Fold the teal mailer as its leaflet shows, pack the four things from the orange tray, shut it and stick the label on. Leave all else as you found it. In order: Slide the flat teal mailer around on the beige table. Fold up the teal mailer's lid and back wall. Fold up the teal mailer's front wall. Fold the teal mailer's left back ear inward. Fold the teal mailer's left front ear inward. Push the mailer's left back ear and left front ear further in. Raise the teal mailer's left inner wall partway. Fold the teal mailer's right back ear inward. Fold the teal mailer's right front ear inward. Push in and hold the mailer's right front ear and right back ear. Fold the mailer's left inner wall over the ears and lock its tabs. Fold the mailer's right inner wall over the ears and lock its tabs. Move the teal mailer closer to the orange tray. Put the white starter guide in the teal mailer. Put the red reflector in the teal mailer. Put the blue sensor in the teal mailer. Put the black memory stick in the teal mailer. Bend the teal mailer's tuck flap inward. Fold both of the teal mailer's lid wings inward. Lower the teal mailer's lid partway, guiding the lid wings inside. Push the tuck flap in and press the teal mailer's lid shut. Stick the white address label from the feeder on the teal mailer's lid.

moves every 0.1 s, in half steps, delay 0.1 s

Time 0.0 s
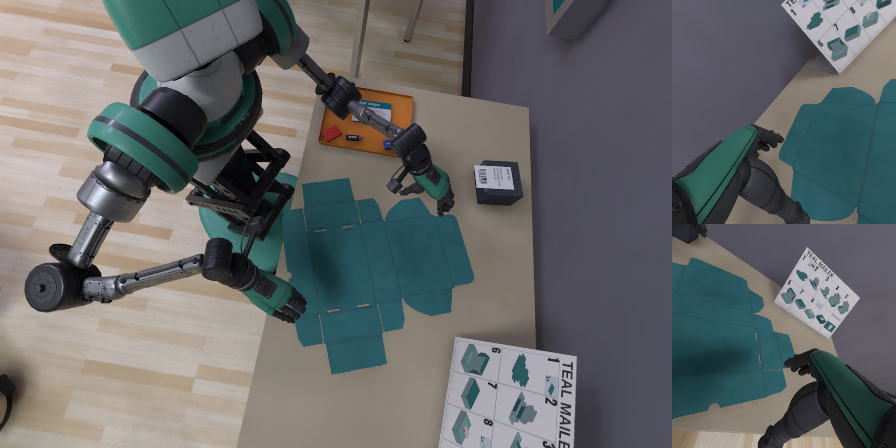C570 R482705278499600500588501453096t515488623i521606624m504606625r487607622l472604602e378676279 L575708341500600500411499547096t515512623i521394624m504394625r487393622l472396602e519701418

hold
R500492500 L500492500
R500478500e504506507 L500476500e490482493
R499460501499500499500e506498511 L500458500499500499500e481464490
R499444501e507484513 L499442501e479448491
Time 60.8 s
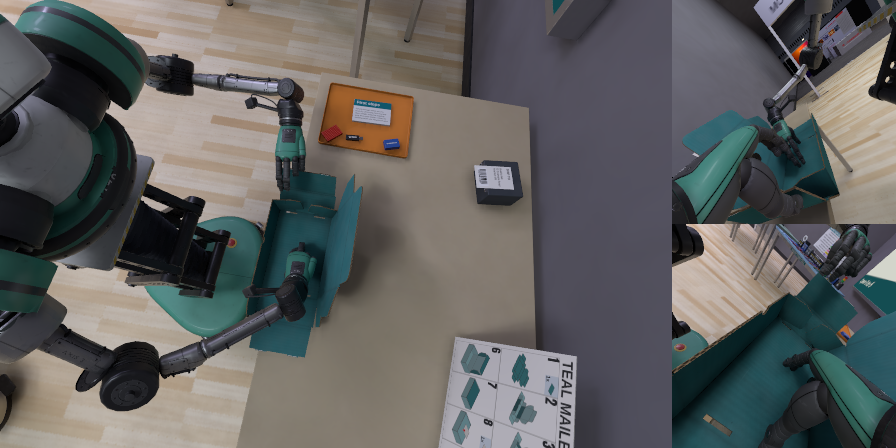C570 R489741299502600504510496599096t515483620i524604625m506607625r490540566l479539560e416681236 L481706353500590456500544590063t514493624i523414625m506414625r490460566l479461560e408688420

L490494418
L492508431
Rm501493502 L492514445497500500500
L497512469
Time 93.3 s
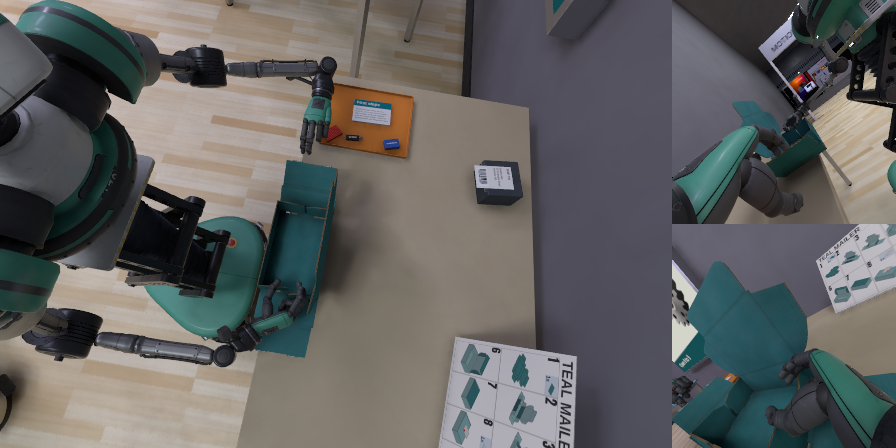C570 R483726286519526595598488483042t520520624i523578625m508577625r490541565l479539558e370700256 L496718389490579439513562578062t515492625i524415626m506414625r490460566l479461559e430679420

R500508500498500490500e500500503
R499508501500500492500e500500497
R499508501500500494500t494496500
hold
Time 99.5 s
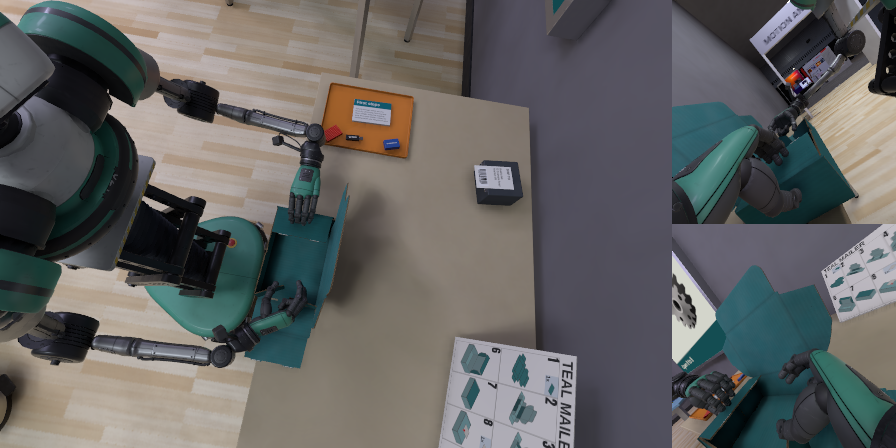C570 R483719285521528593597483483054t496510621i523578625m506578625r490541566l479539559e368699253 L489723337490582443515558580046t515486624i521422625m504429625r488419621l472417609e422693404

R488452483463506509500t508500502 Lm500492501
R488448480451506511500t517505503 L500502500m500493500
R491450483446500507500t518506503 Lm500494500
R497460492448488500500
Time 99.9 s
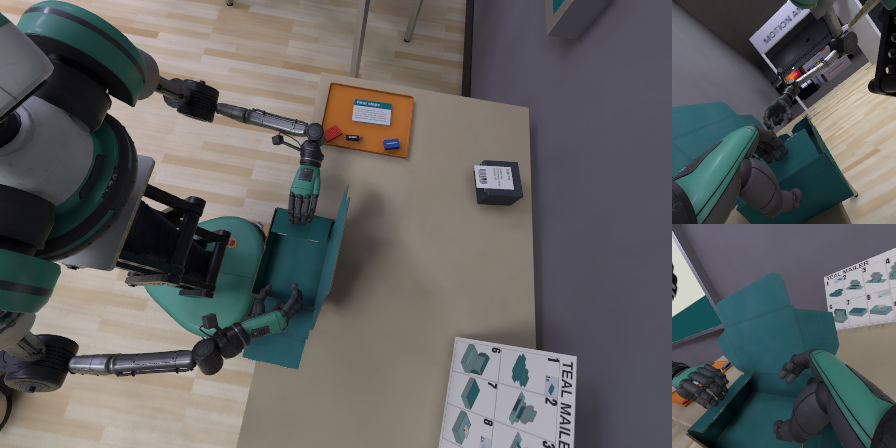C570 R481711281521557580598484486052t509512624i523578625m506578625r490541566l479539559e364693238 L489723337490582444515557581051t515487624i521420625m504420625r488419621l472417609e422693404

R504480504456470494500t505503500 Lm500497500
R512494514462456488500t502502500
R514504517467450485500
R513504518469448484500 Lm500500501
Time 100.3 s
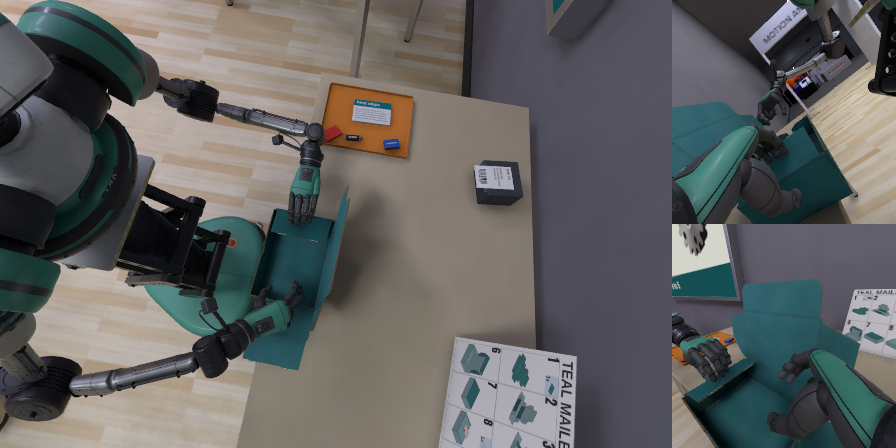C570 R482709283507576564596477517048t514515624i523578625m506578625r490541566l479539559e375689229 L489723337490582444515557581053t515487624i521420625m504417625r488419621l472417609e422693404

R512502520469448484500 Lm500501500
R512502520469448484500 Lm500502500
R512502522469448484500
R512504522469448484500 Lm500502500
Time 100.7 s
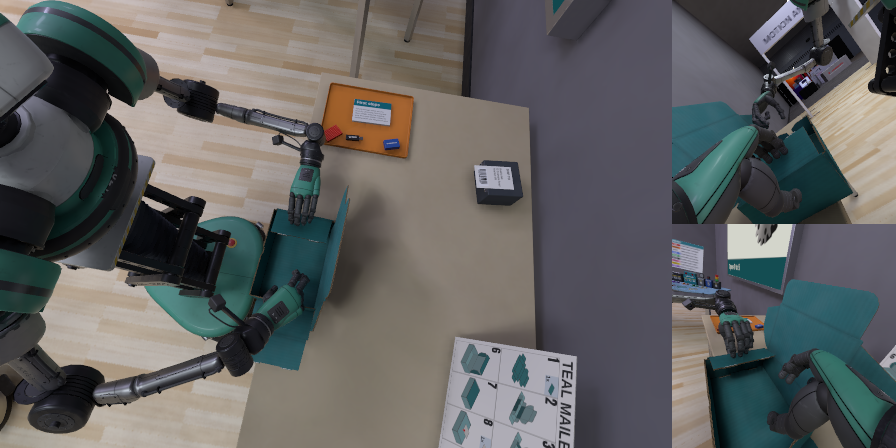C570 R484710286496588547580475555048t515515624i523578625m506578625r490541566l479539559e389686226 L489723337490582444515557581053t515487624i521420625m504417625r488419621l472417609e422693404

R510502521467448485500 Lm501503500
R510504521467450485500
R509502522469450484500 Lm501504500
R509504522469450484500
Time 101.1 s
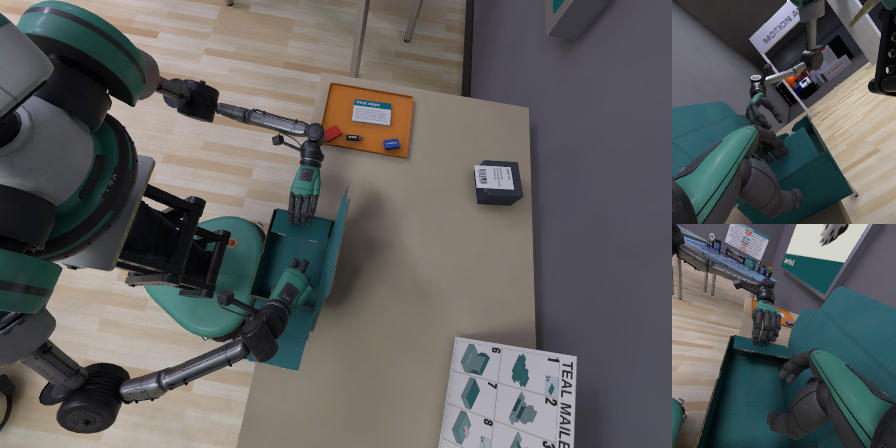C570 R486712289493597524552483584048t515515624i523578625m506578625r490541566l479539559e403683228 L489723337490582444515557581052t515487624i521420625m504418626r488419621l472417609e422693404

R507504521469450484500
R507504518471456486500
R505502515479466491500
R504502510486476492500 Lm499503499
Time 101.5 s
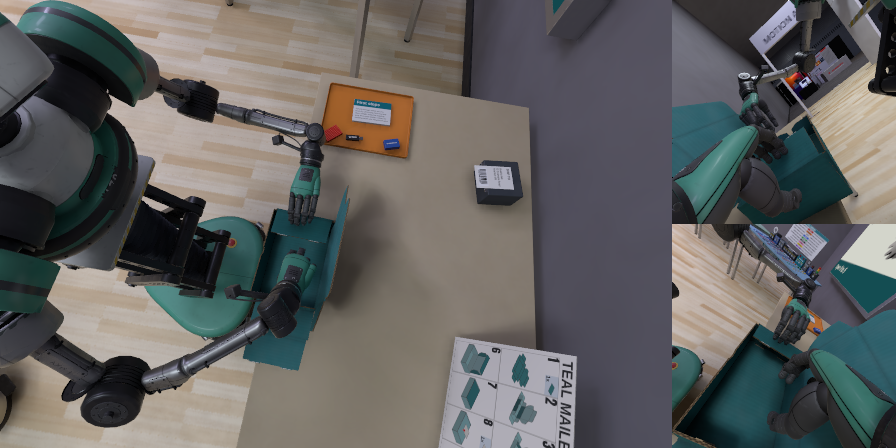C570 R488712292498600503523497597048t515515624i523578625m506578625r490541566l479539559e413679231 L489723337490582444515557581052t515487624i521420625m505419626r488419621l472417609e422693404

R501500504493488496500
hold
Lm500503500
hold
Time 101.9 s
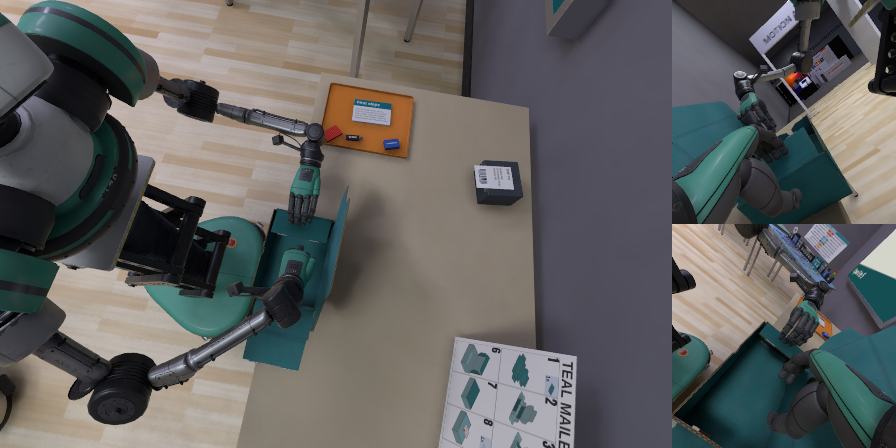C570 R488712293500600500518500598048t515515624i523578625m506578625r490541566l479539559e414678231 L489723337490582444515557581051t515487624i521420625m504420625r488419621l472417609e422693404

Lm500502500
Lm500502500
R499500501
R497500503
Lm500501500
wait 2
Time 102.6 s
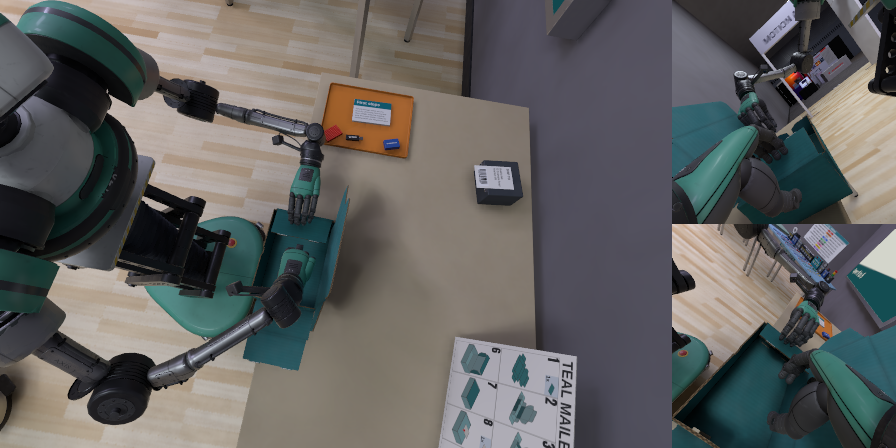C570 R488712293500600500518500598048t515515624i523578625m506578625r490541566l479539559e414679231 L489723337490582444515557581051t515487624i521420625m504420625r488419621l472417609e422693404

R503530503500502500500t500495500i500505500m500504500
R504562507t500490500i500510500m500510500
R503594508500504500500t500485500i500515500m500515500
R504602510t500483500i500514501m500517500
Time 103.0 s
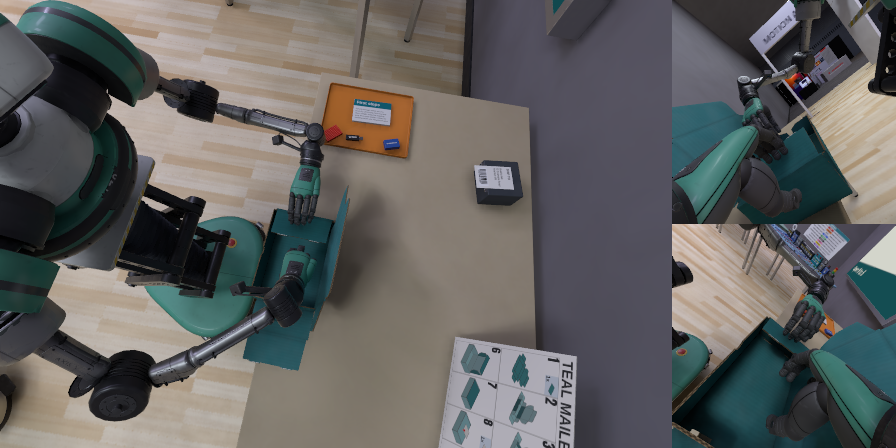C570 R488723294500600500520500598066t515507625i523588625m506588626r490541566l479539559e413681234 L489723337490582444515557581051t515487624i521420625m504420625r488419621l472417609e422693404

R503596506t501482499i500516500m500518500
R500576503t501487498i500512499m500513499
R500552500i500508498 Lm500500501
R500534500m500503500
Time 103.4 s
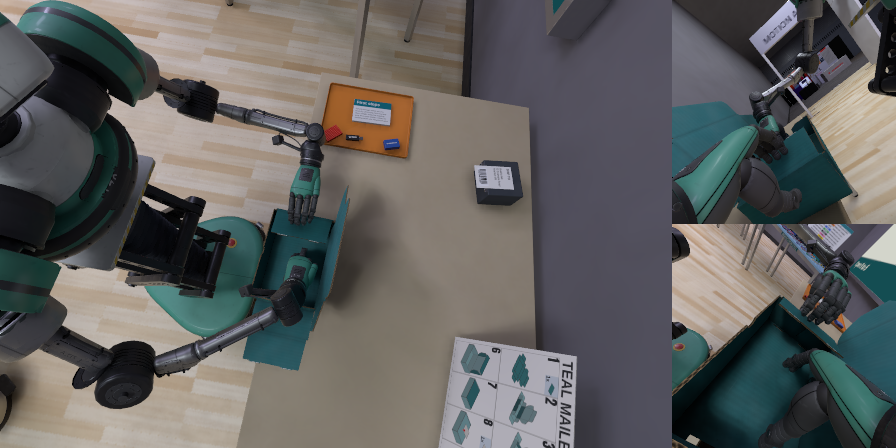C570 R489739295500600500520500598096t515489623i523605625m507605625r490541566l479539559e411685237 L489723337490582444515557581051t515487624i521420625m504420625r488419621l472417609e422693404

R500524500
R500522500500502500500
R499522499
Rm498502501 Lm501500499
